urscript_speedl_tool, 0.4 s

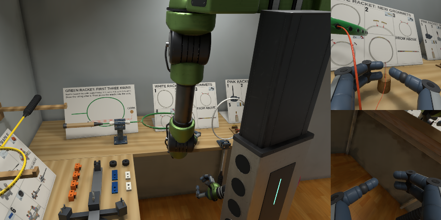R 211 924 1072, -54 22 81, 60 -58 55, 29, tips 0 -23 130, 12 22 131, -12 22 131. L 168 727 1311, 10 -1 99, 99 1 -10, 10, tips 0 14 130, 12 -13 131, -12 -13 131. Base. Camera 1561, 1 42 91, 100 -3 0

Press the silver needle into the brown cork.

speedl(in_tool([0.000, 0.000, 0.000, 0.00, 0.00, 0.00]), a=5) # right
rq_move(196) # right
set_thumb([0.000, 0.000, 0.000]) # right
set_index([0.000, 0.000, 0.000]) # right
set_middle([0.000, 0.000, 0.000]) # right
speedl(in_tool([-0.004, -0.002, 0.009, 0.00, 0.04, -0.01]), a=5) # left
rq_move(233) # left
set_thumb([0.000, 0.000, 0.000]) # left
set_index([0.000, 0.000, 0.000]) # left
set_middle([0.000, 0.000, 0.000]) # left
set_base([0.000, 0.000, 0.000])
